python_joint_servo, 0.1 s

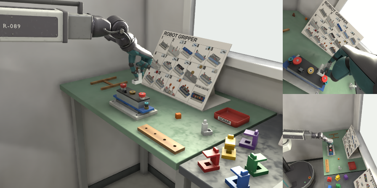R joints 26 84 61 9 -47 -13, 646 -255 163, 2 1 -100, 96 -29 2, 0, tips 15 33 121, 16 60 122, 7 33 71, -8 29 64, -17 31 56. Torso joints 708. Base. Camera -257 -904 529, 76 54 -38, 58 -82 0
arm.servo_j([0.462, 1.465, 0.061, 0.159, -0.816, -0.230])
arm.gripper.move(0.000)
arm.move_thumb(0.015, 0.033, 0.121)
arm.move_index(0.016, 0.060, 0.122)
arm.move_middle(0.007, 0.033, 0.071)
arm.move_ring(-0.008, 0.029, 0.064)
arm.move_little(-0.017, 0.031, 0.056)
torso.move(0.708)
base.move(0.000, 0.000, 0.000)

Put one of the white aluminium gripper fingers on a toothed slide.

arm.servo_j([0.381, 1.450, 0.047, 0.079, -0.792, -0.097])
arm.move_thumb(0.017, 0.047, 0.116)
arm.move_index(0.018, 0.048, 0.119)
arm.move_ring(-0.008, 0.029, 0.063)
arm.move_little(-0.016, 0.031, 0.057)
